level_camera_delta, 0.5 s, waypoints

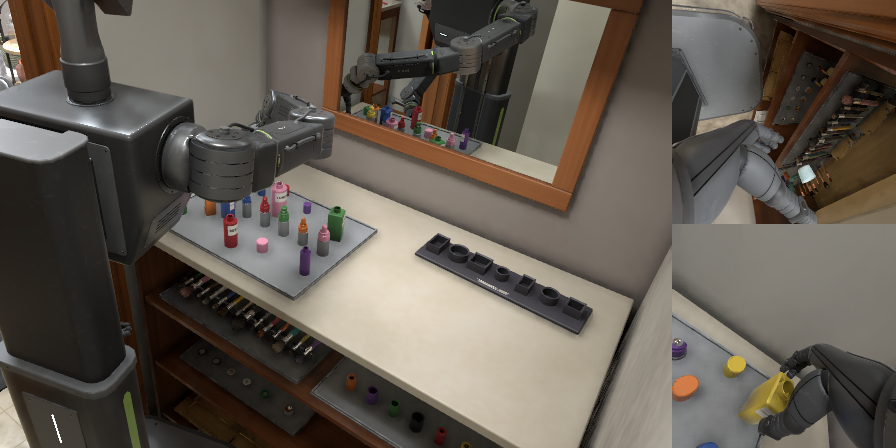R -178 714 1368, 0 100 0, -73 0 68, 59, tips 13 3 105, 20 76 106, 5 75 105, -8 34 56, -18 33 50. L -427 907 941, 90 -22 37, -25 -97 3, 81, tips 13 10 103, 18 -89 104, 3 -90 105, -11 -90 102, -24 -88 86. Base. Camera 1621, 4 56 83, 100 -8 0

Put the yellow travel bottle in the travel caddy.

R500500500500500500490t500504500i500495500m500493500r500500500l501500500 L500500500t500500500i500500500 B500500500
